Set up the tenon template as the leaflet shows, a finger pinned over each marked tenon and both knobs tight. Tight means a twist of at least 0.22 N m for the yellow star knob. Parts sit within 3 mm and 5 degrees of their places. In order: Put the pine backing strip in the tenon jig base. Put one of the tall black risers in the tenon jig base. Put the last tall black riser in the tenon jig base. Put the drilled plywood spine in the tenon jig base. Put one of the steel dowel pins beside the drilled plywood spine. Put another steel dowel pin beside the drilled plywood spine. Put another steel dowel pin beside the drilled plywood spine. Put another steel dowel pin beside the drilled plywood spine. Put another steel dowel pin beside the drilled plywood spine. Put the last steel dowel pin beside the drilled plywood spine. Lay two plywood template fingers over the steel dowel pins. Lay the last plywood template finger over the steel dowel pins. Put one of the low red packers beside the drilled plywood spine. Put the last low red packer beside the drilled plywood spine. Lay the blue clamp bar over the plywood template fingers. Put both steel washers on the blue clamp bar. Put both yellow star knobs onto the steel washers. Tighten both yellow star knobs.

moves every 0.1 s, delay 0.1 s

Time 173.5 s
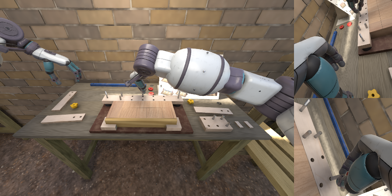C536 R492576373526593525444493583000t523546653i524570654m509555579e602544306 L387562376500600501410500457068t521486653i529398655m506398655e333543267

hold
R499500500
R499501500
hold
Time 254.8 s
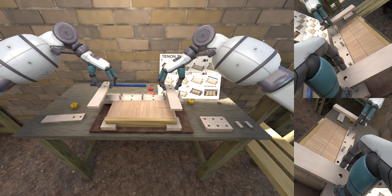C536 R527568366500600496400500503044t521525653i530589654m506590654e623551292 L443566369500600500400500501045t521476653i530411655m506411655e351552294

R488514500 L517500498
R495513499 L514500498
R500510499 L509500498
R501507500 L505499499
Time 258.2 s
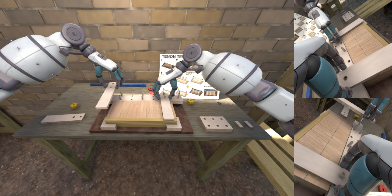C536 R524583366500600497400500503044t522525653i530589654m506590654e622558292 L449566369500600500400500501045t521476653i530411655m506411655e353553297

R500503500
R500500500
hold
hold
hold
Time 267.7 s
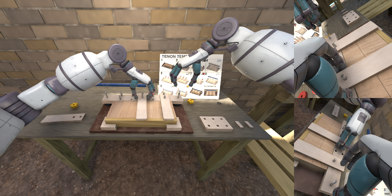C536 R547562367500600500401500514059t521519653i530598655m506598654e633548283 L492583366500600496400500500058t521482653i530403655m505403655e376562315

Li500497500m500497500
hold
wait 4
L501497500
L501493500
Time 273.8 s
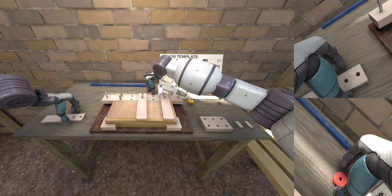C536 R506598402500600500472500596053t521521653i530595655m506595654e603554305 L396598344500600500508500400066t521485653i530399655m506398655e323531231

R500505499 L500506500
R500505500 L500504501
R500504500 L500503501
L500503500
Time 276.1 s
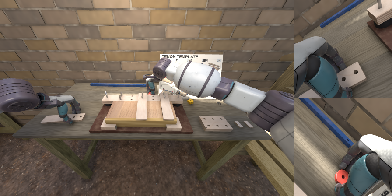C536 R506600402500600500472500596032t522533652i530585654m506586653e603555305 L396600345500600500508500400047t522477654i530409655m506409655e323531231

Rm500492498 Lt501486497i500511498m500506498
Rt501522494i499484496m500491498 Lt502475494i500516496m500509497
Lt502473494i500517496m500509498
R500500500m501491498 L500501500t502473494i500519496m501510498
Rt502521494i500486496m501492498 L500500500
R500499500t502519495i500487497m501493498 L499499500i500518496
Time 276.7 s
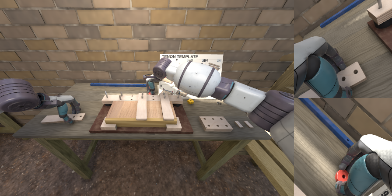C536 R506600402500600500472500596029t522534652i530583654m506584654e603555305 L396601345500600500508500400044t522475653i530411655m506411654e323531231

Rt501518495i500489497 L499498500t502475494i500517496
R500499500t501516496i499490497m500494498 L500497500t501476495i499516497
R500496500t501515496 L500493499t501477495i499515496m500508497
R500492500t501514497i499491498 L500487499500499500500t501478496i499514497m500508498
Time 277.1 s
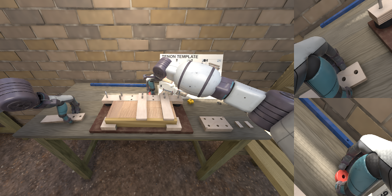C536 R506600402500600500472500596030t522534653i530583654m506584654e603555305 L396600344500600500508500400044t522476653i530411655m506411655e323531230

R500486500i500492498m501495499 L500479500500498500500t501479496
R500482500 L500473501500497500500t502480496i500513497
R500479500t501514497 L502469501500494500500m500507498
R500477499t501513497i499493498 L507468502500490500500i500512497
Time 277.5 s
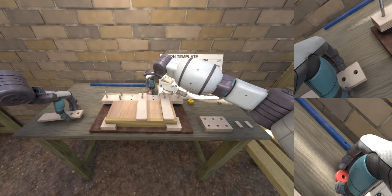C536 R506594402500600500472500596030t522533653i530583654m506585654e603552305 L396591345500600500511500401044t522476653i530411655m506411655e323530231

R501475498t501512497m500495498e501485501 L513470504500487501500
R503476497t501511497e503485500 L517475505499486501500t501481496
R504477495i500494499m500496499e505487499 L519480506499485501500t501480496
R505478492e506489498 L520483506500484501500t501479496
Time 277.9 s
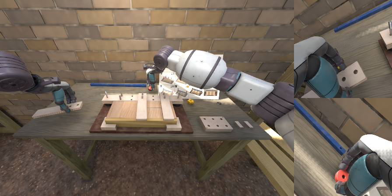C536 R507584401500600500472500596030t522533653i530583654m506584654e604547305 L401579346501600500529500404044t522476653i530411654m506411655e325536243

R506478491t501513497i500493499e507489497 L521485506500484501500
R506478489e508489496 L521487506500484501500
R507480487t500514497i499491498m500494498 L522489507499485501500
R509482487 L522491508499485501500e522514551
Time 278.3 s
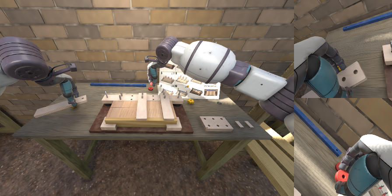C536 R509575397500600500472500596030t522533653i530583655m506585654e608542303 L409573348501600501550500414044t522476653i530411654m506411655e331543262

R510486488t500512497 L521492508499486501500e522511547
R510491490i500492498 L517495506500489501500
R509496491t501511498i500493499 L514497504500491501500e515501528
R509494492m501495499 L512496504500492501500e511487521
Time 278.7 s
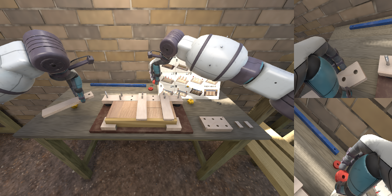C536 R513570392500600500472500596030t522533653i530583654m505584654e612541300 L417570351501600501565500424044t522476653i530411654m506411655e338546277

R508495492t501510498i500494498 L512495504499493500500e510477518
R508495492t500510498m501496499 L512496504499493500500e510472516
R509496493t500508498i499496499 L511497505500492500500e510471515
R509495494t500507498m500497499 L510496505500492501500e510469514
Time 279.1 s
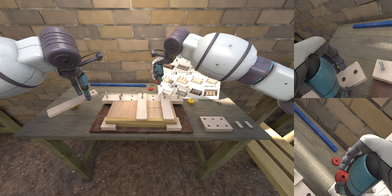C536 R516568389500600500472500596030t522533653i530582654m506584654e616540298 L422569353500600500573500432044t522476653i530411654m506411655e342536283

R511497492t500508498e505499497 L513496506499491500500e513469516
R515493490i500496499e514497490 L517494508500489500500e518463520
R519495487 L520496508500487500500e524460523
R521494487 L523494509500485501500e528458525
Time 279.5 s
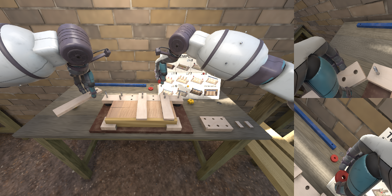C536 R521566385500600500472500596031t522532653i530583655m505584654e622538294 L428567355500600500582500443044t522476653i530411654m506411655e349521291

R520496486t500510498i500495499m501496499 L524495509500484501500e531461526
R519497487 L525496510500485500500e533466525
R519497487 L525497511499485500500e534470524
R521498486 L525499510499485500500e536474524
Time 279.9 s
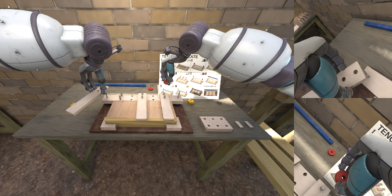C536 R529564380500600500472500596031t522532653i530583655m506584655e628539288 L437566359500600500593500463044t522476653i530411654m506411655e362507301

R521498486 L525500510499485501500e536477523
R522500486 L525501510498485501500e536480522
R520504486 L525503510498485500500e536484520
R519504487 L526504510498486500500e536487519
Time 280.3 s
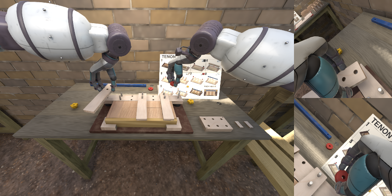C536 R538564374500600500472500596030t522533653i530583655m506584655e636540280 L448566363500600498599500484044t522476653i530411654m506411655e377499310

R516506488 L525507508498489500500e534490517
R513506491 L522510505498493500500e527491513
R509509493t501509499i499496499 L516513501e518497510
R505509497 L509514500e510502507
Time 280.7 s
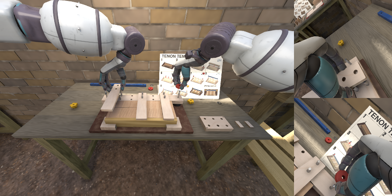C536 R544567369500600500472500596030t522533653i530583655m506584655e640541274 L457570366500600496600500498044t522476653i530411654m506411655e388495316

R501509499 L503513500
R499507500t500507498 L500510500500500500500
R499503500t500506498i500497499m500497498 L500505501
Rt500505499i500498500m500497499 L500502500
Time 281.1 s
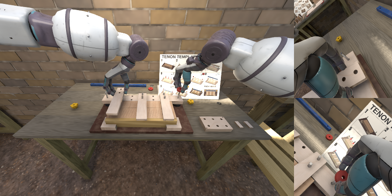C536 R545570369500600500472500596031t522532653i530583655m506584655e641542274 L459575366500600496600500498044t522476653i530411654m506411655e389497317

Rt500506499
R500500500t500509498i500496499
Rm500496499 Lt503479496m500508498
hold
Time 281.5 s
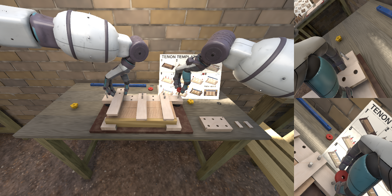C536 R545570369500600500472500596031t522532653i530583655m506584654e641542274 L459575366500600496600500498044t522476653i530411654m506411655e389497317

hold
L500500500
L499501500499500499500
L498502501498500499500
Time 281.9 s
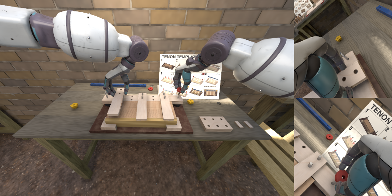C536 R545570369500600500472500596030t522533653i530583654m506584654e641542274 L459575366500600496600500498044t523476653i530411654m506411655e389498317

L499502501
L500502501499500500500t500480496
L500502500
hold
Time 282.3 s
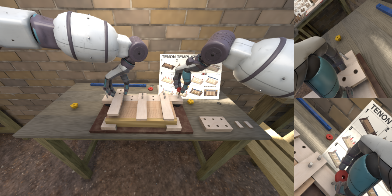C536 R545570369500600500472500596030t522533653i530583654m506584654e641542274 L459576366501600494600499498044t523476653i530412654m506411655e389498317

L500502499
L500502500
L500503500
L500503501
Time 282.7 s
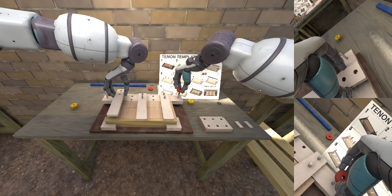C536 R545570369500600500472500596030t522533653i530583654m506584654e641542274 L459577366501600494600499498044t522476653i530412654m506411655e389499317

L500504500
L501505500
L501505500
L500505500
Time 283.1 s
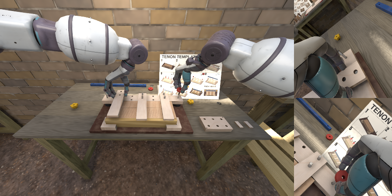C536 R545570369500600500472500596030t522533653i530583654m506584654e641542274 L459579366501600494600499498044t522476653i530412654m506411655e389500318

L500505500
L500506500
L500506500
L500506500
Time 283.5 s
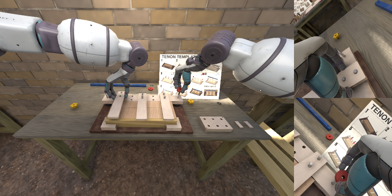C536 R545570369500600500472500596030t522533653i530583654m506584654e641542274 L459581366501600494600499498044t522476653i530412654m506411655e389501318

L500505500
L500504500
L500503500
L500502500
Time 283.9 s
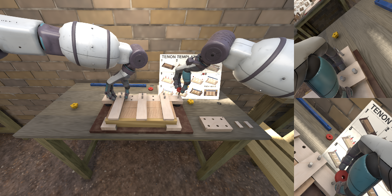C536 R545570369500600500472500596030t522533653i530583654m506584654e641542274 L459583366501600494600499498044t522476653i530412654m506411655e389502319

L500502500
L500502500
hold
hold
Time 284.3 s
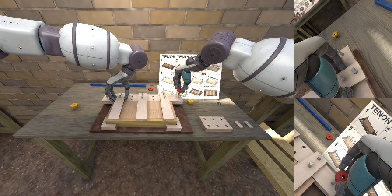C536 R545570369500600500472500596030t522533653i530583654m506584654e641542274 L459584366500600494600499498044t522476653i530412654m506411655e389502319

L501502500
hold
L500500500500500500500
hold
hold
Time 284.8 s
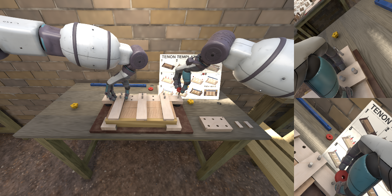C536 R545570369500600500472500596030t522533653i530583654m506584654e641542274 L459584366500600494600500498044t522476653i530412654m506411655e389502319

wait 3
Lt501481496i500510498
Lt500492499i500505499m500503499
Lt500501500i500499500m500499500
hold
Li500499500m500499500
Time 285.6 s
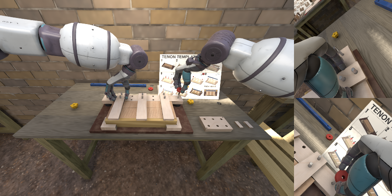C536 R545570369500600500472500596030t522533653i530583654m506584654e641542274 L459584366500600494600500498047t522478653i530410654m506410655e389502319

Lt500501500
Lt500502500i500498500m500498500
Lt500505500i500494500m500493500
Lt500506500i500491500m500492500
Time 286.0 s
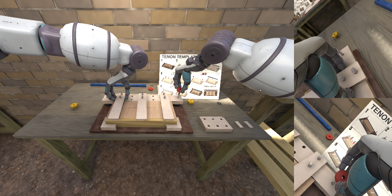C536 R545570369500600500472500596030t522533653i530583654m506584654e641542274 L459584366500600494600500498050t522479653i530409654m506408655e389502319

L500500500t500503500i500491500
Li500493500m500498499
R499501500 Lt500499500i500499500
R499502499 Li500502500
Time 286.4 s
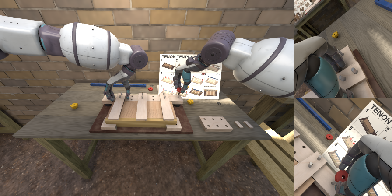C536 R545570369500600500472500596030t522533653i530583654m506584654e641543274 L459584366500600494600500498063t522483653i530399654m506401655e389502319

R499503499 Li500503500
R500502499
R500502499
hold
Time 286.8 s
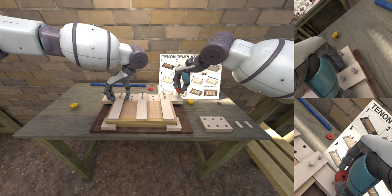C536 R545571368500600500472500596030t522533653i530583654m506584654e641543274 L459584366500600494600500498061t522483653i530401654m506402654e389502319

R499502500
R500502500
R500503500
R500503500
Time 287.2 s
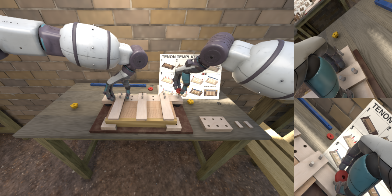C536 R545572368500600500472500596030t522533653i530583654m506584654e641543274 L459584366500600494600500498061t522483653i530401654m506402654e389502319

R500504500
R500505500
R500506500
R500506500
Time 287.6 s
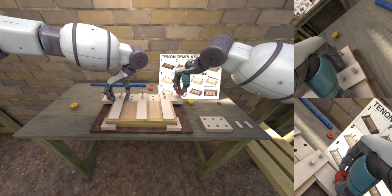C536 R545574368500600500472500596030t522533653i530583654m506584654e641544274 L459584366500600494600500498061t522483653i530401654m506402654e389502319

R500506500
R500505500
R500505500
R500505500
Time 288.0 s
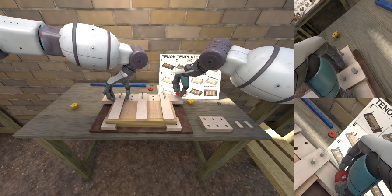C536 R545576368500600500472500596030t522533653i530583654m506584654e641546273 L459584366500600494600500498061t522483653i530401654m506402654e389502319

R500506500
R500506500
R500507500
R500507500
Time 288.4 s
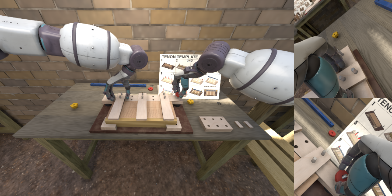C536 R545579368500600500472500596030t522533653i530583654m506584654e641547273 L459584366500600494600500498061t522483653i530401654m506402654e389502319

R501507500
R501506500
R500505500
R500505500
